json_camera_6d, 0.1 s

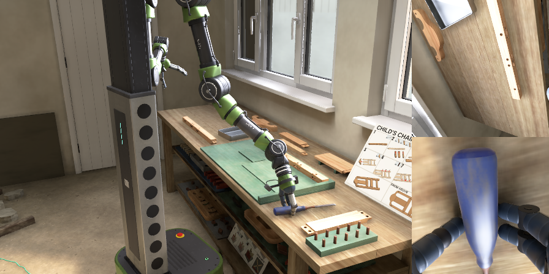R 329 280 1523, 20 92 34, -20 -31 93, 30, tips 0 -23 146, 12 24 147, -12 24 147. L -186 -341 2308, 55 66 51, -83 48 27, 126, tips 0 75 145, 12 -74 147, -12 -74 147. Base. Camera 774, -3 -95 -32
{"right": {"position": [0.329, 0.280, 1.523], "rotation": [-0.959, 0.257, -0.116, -0.195, -0.307, 0.931], "gripper": 0.030, "thumb": [0.000, -0.023, 0.146], "index": [0.012, 0.024, 0.147], "middle": [-0.012, 0.024, 0.147]}, "left": {"position": [-0.186, -0.341, 2.308], "rotation": [0.072, 0.575, -0.815, -0.834, 0.483, 0.267], "gripper": 0.126, "thumb": [0.000, 0.075, 0.145], "index": [0.012, -0.074, 0.147], "middle": [-0.012, -0.074, 0.147]}, "base": [0.000, 0.000, 0.000]}

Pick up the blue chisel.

{"right": {"position": [0.329, 0.280, 1.523], "rotation": [-0.959, 0.258, -0.116, -0.195, -0.307, 0.931], "gripper": 0.022, "thumb": [0.000, -0.021, 0.146], "index": [0.012, 0.019, 0.147], "middle": [-0.012, 0.019, 0.147]}, "left": {"position": [-0.186, -0.341, 2.308], "rotation": [0.072, 0.575, -0.815, -0.834, 0.483, 0.267], "gripper": 0.126, "thumb": [0.000, 0.075, 0.145], "index": [0.012, -0.074, 0.147], "middle": [-0.012, -0.074, 0.147]}, "base": [0.000, 0.000, 0.000]}
